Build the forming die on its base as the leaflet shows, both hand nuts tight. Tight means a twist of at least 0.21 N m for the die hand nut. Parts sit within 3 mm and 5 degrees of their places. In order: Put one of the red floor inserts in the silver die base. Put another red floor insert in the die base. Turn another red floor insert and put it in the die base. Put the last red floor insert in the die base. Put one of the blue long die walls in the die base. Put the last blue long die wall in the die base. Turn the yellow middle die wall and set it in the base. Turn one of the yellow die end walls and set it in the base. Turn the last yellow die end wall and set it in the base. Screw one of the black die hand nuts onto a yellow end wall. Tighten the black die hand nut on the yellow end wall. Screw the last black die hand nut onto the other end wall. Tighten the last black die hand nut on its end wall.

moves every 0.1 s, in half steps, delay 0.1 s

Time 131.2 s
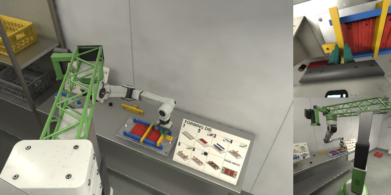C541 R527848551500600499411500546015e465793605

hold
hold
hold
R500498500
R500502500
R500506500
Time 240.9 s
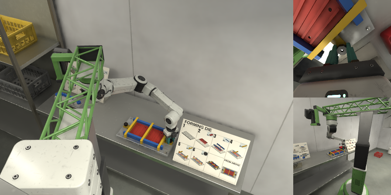C541 R538860546500600500591500541028e485773603

R500498500500608500500e511478501
R500498500500608500500
R500498500500608500500e512478499
R500498500500608500500
R500498500500608500500e512480497
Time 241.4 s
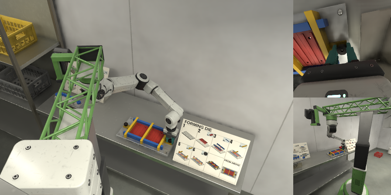C541 R539860547500600500585500447028e488767603

R500498500500604500500
R500498500500586500500
R500496500500562500500e506488498
R500496500500534500500
hold
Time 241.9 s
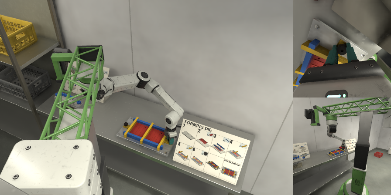C541 R539860547500600500526500403028e490764602

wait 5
R500494500
hold
hold
R500494500500500500514
R500494500500500500511
hold
hold
hold
hold
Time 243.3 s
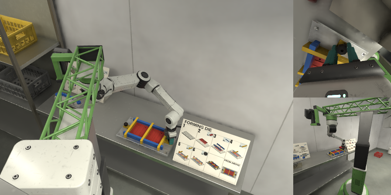C541 R539859547500600500524500403036e491763602

R500500500
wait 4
R500502500
R498504499
hold
R500500500
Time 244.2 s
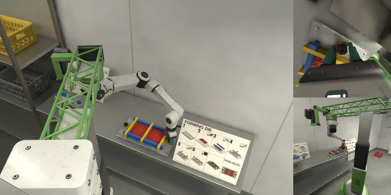C541 R539859547500600500524500403039e491763602

hold
hold
R500498500500480500500
R500498500500454500500
R500500500500424500500e496508501
R499500498500404500500
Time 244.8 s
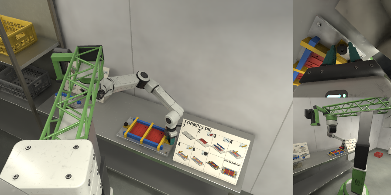C541 R539859547500600500545500411039e490764602

R499500498500396500500e492514502
R498500501500394500500
R500500500500392500500e490516503
R499500498500392500500
R500500500500392500500
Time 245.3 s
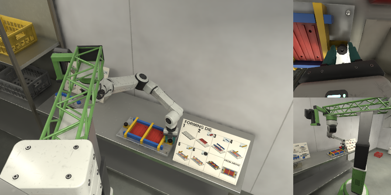C541 R539859547500600500599500486039e488768603

R500500500500392500500e488520501
R500500500500392500500
R499498498500392500500e489520499
R500500500500392500500
R500500500500394500500e489522499
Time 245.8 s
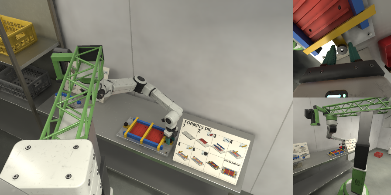C541 R539859546500600499567500574039e485774603

R500500500500394500500
R500498500500392500500
R500500500500392500500e486526493
R500500500500392500500
R500500500500392500500e486526493
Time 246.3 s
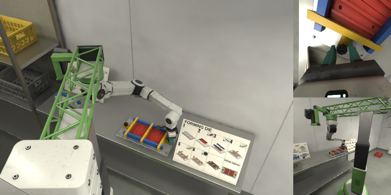C541 R539859546501600500476500597039e481781602

R498500499500392500500
R500500500500394500500
R500500500500394500500e484532488
R500500500500392500500
R500498500500396500500e484530486
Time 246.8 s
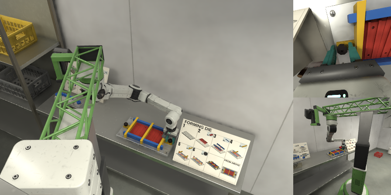C541 R539859546500600500406500534039e476789600

R500500500500414500500
R500500500500438500500
R500500500500466500500
hold
hold
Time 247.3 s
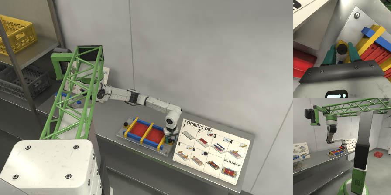C541 R539859546500600500403500476039e473796596

hold
hold
R499500498500500500460
hold
R499498498
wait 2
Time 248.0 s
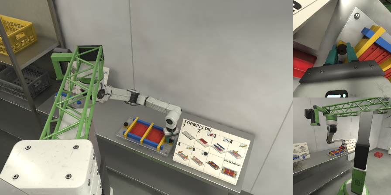C541 R539860546500600500403500476029e473796596

hold
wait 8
R500498500500522500500e506488509
R500498500500548500500
R500498500500574500500
R500498500500594500500e517466516
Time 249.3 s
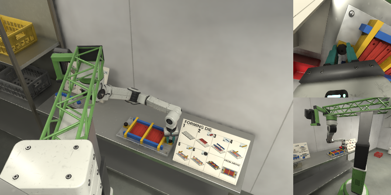C541 R539860546500600500400500499028e474794598

R500498500500606500500
R500498500500608500500e518464514
R500498500500608500500
R500498500500608500500e518466512
R500498500499608498500
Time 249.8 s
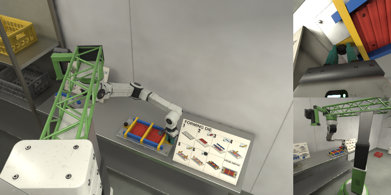C541 R539860546500600500442500581028e478785601

R500498500499608498500e517468508
R499498498500608500500
R501498498500606500500e516470504
R501498498500606500500
R499498498500608500500e515472502
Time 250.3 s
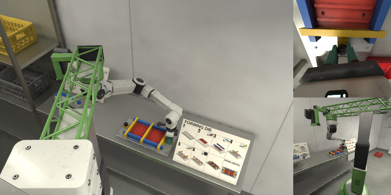C541 R538860546500600500535500594028e483777603

R499498498500608500500
R499498498500608500500e513474503
R499498498498608501500
R499498498500608500500e514476498
R499498498500608500500
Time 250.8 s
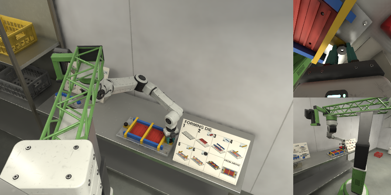C541 R539860547500600500597500523028e486771603

R499498498500608500500
R499496498500608500500e514478496
R499496498500608500500
R499496498500608500500
R499496498500604500500e511484495
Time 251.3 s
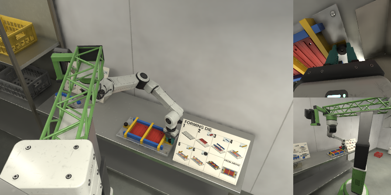C541 R539860547500600500573500432028e489766603

R499496498500586500500
R499496498500562500500
R499496498500534500500
hold
R499496498500502500500
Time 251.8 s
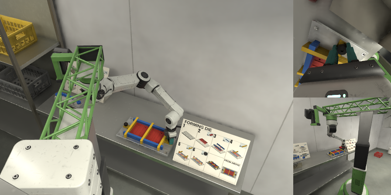C541 R539860547500600500524500403028e490763602

hold
hold
R499496498500498500515
R499496498500498500511
hold
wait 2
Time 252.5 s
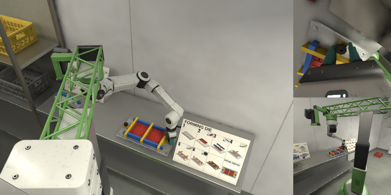C541 R539859546500600500524500403039e491763602

R501500502
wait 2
R500500500500478500500e502498499
R500500500500454500500
R500498500500426500500
R500498500501404502500e492512502
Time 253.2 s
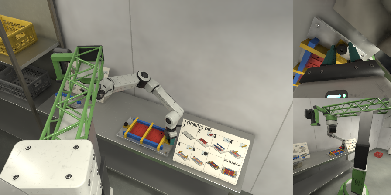C541 R539859546500600500539500408039e491763602

R500500500501394502500
R499500498500394500500e492514502
R500500500500392500500
R500500500500392500500
R498500501500392500500e490518501
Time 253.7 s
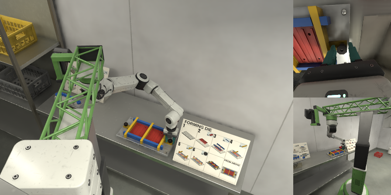C541 R539859546499600499597500476039e488768603

R498500501502394499500
R499500498500394500500
R499500498500392500500e489522499
R500498500500392500500
R502498499500392500500e489522499
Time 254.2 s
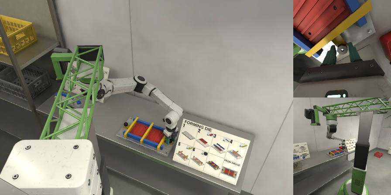C541 R538860546500600499574500567039e485773603

R500500500500392500500
R500500500500392500500e488526495
R500500500500392500500
R500500500500392500500e486526493
R500500500500392500500
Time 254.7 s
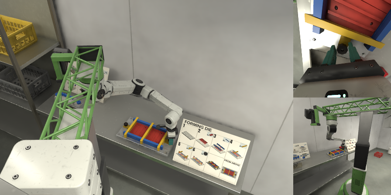C541 R539859546501600500475501597039e480782602

R500500500500394500500e485528491
R500500500500394500500
R500498500500392500500e485532490
R499500498500392500500
R500500500500396500500e484532486
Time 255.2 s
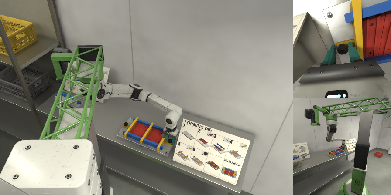C541 R539859546500600500410500543039e477788600

R498500501500414500500
R498498501500438500500
R499500498500466500500
hold
R500500500
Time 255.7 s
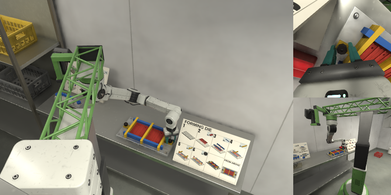C541 R539859546500600500403500477039e473795597

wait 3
R500500500500500500460
hold
R500502500
hold
hold
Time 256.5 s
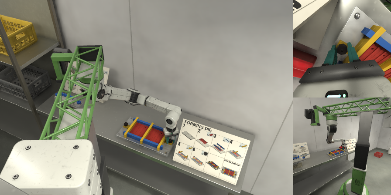C541 R539860546500600500403500476030e473795597

hold
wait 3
R500498500500522500500e508488506
R500498500500548500500
R500498500500576500500
R500498500500594500500e517466516
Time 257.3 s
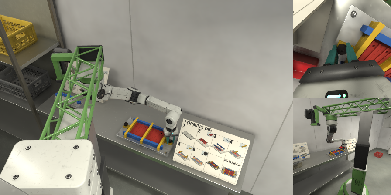C541 R539860546500600500400500492028e474793598

R500498500500604500500
R500498500500608500500e518464514
R500498500500608500500
R500498500500608500500e517466510
R500498500500608500500
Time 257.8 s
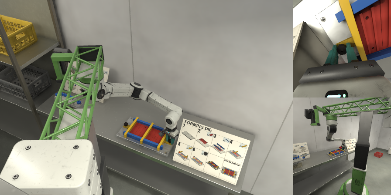C541 R539860546500600500442500581028e480783602

R500498500500608500500e517468508
R500498500500608500500
R500498500500608500500e514470507
R500498500500608500500
R500498500500608500500e513472503
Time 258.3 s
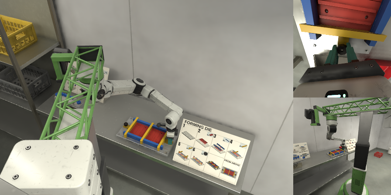C541 R539860546500600500526500597028e483777603

R500498500500606500500
R500498500500606500500e511474503
R500498500500608500500
R500498500500608500500e513476501
R500498500500608500500
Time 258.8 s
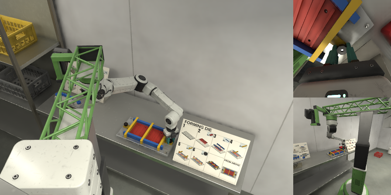C541 R539860546500600500597500523028e487770603

R500496500500608500500e512478499
R500496500500608500500
R500496500500608500500e510480497
R500496500500608500500
R500496500500604500500e512478497
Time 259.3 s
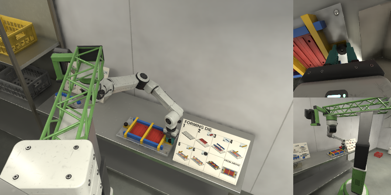C541 R539860547500600500579500439028e489766602

R500496500500586500500
R500496500500562500500
R500496500500534500500
hold
hold
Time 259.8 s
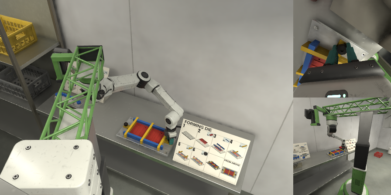C541 R539860547500600500525500403028e491763602

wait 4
R500494500
hold
hold
R500492500500500500515
R500492500500500500511
hold
hold
hold
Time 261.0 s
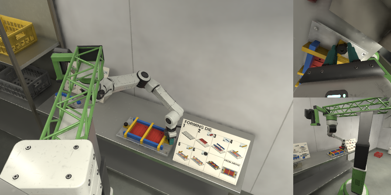C541 R539859547500600500524500403038e491762602

hold
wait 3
R500502500
R500504500
hold
hold
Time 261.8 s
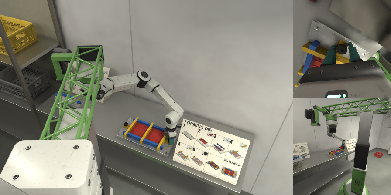C541 R539860547500600500524500403039e491763602

hold
R500500500500478500500
R500500500500454500500e498504501
R500498500500426500500
R500498500500404500500e494510502
R500500500500394500500
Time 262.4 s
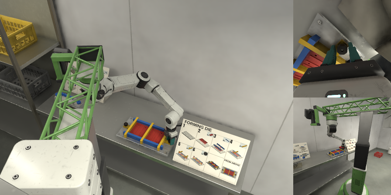C541 R539860547500600500552500415039e490764602

R499500498500394500500
R499500498500394500500e492516502
R499500498500392500500
R500498500500392500500e492516500
R500498500500392500500
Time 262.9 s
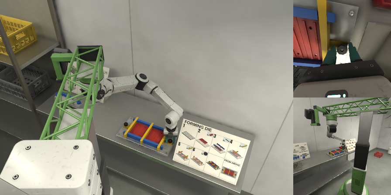C541 R539860546500600500600500505039e487769603

R500500500500392500500e491520498
R500502500500392500500
R500500500500392500500e487522499
R500500500500392500500
R500498500500394500500e487526497
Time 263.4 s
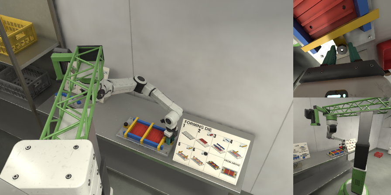C541 R539860546500600500559500581039e484774603

R500500500500394500500
R500498500500392500500e487524497
R500498500500392500500
R500500500500392500500e486526493
R500500500500392500500
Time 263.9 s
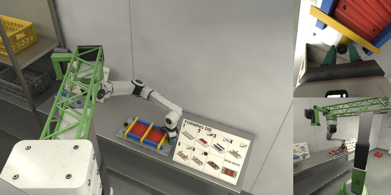C541 R539859546501600500466500594039e481781602

R500498500500392500500e483530492
R498500499500392500500
R499500498500394500500e482532488
R500500500500396500500
R500500500500414500500e487524489
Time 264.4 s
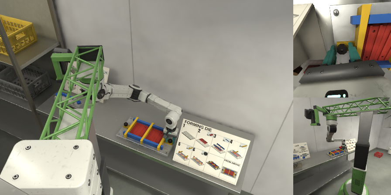C541 R539860546500600500403500524039e476790599

R498500501500438500500
R500500500502466499500
hold
hold
R500498500
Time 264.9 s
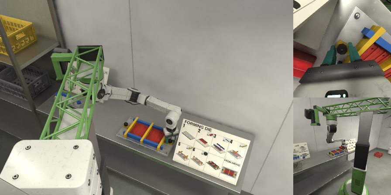C541 R539860546500600501403500476039e474794597

hold
hold
hold
R500500500500500500460
hold
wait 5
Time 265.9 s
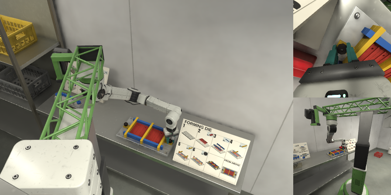C541 R539860546500600501403500476029e474794597

R499500498
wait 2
R500502500500520500500
R500502500500542500500
R500502500500566500500e511478511
R499502498500586500500
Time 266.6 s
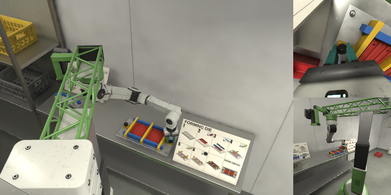C541 R539860546500600501400500503028e475792598

R501502498500594500500e518468514
R502502499500596500500
R502502499500596500500
R500502500500596500500e515470509
R500502500500596500500
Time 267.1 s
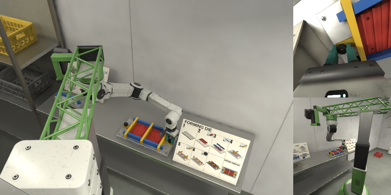C541 R539860546501600500431500572028e478786601

R500502500500598500500
R500502500500596500500e516474504
R499502498500592500500
R499502498500576500500
R499502498500556500500
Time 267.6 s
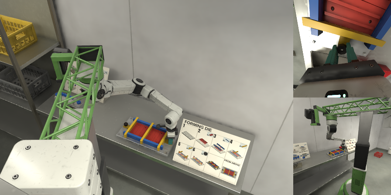C541 R539860546501600499509500600028e482778603

R500502500500532500500
hold
hold
hold
hold
R500500500500512500500e508492498
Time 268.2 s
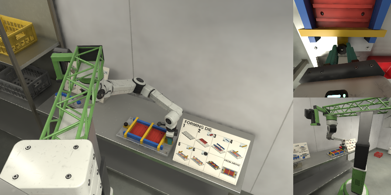C541 R539860546500600499528501596028e483777603

R500500500500526500500
R500500500500544500500
R500500500500554500500
R500500500500550500500
R500500500500538500500e508488500
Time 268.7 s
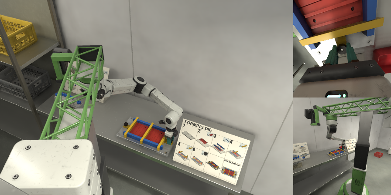C541 R539860546500600499558501581029e484775603

R500500500500524500500
hold
hold
hold
hold
R500500500500512500500
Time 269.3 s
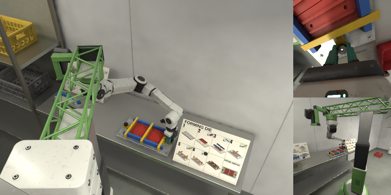C541 R539860546500600499565501576029e485773603

R500500500500518500500
R500500500502522499500
R500500500500520500500
R500500500500514500500
hold
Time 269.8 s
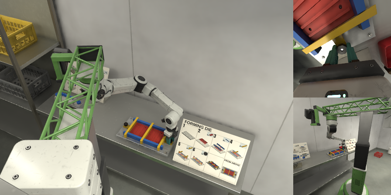C541 R539860546500600499573501569030e485773603

hold
hold
hold
R500500500500504500514
hold
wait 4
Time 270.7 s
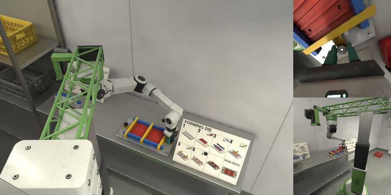C541 R539860546500600499574501567038e485773603

hold
hold
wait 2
R498490501
R496478501
R495464503
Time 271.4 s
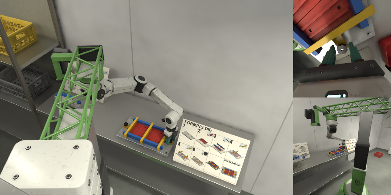C541 R538859546500600499575501567044e485773603

R494454508e498470517
R490442515
R484436525
R476438542
R469444554
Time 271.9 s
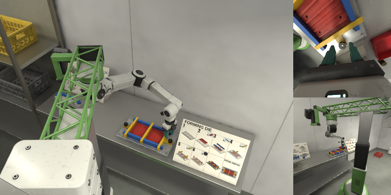C541 R535845551500600499575500567044e483765609

R465450563e449462551
R463452564e447458549
R464454566
R464454566
R465456563
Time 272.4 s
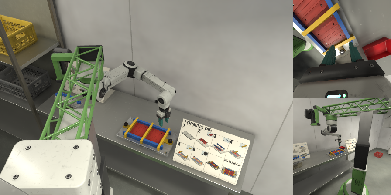C541 R525830569500600499575500567044e466754624

R467460556
R474466548
R477472539
R483478529e471478514
R487484520
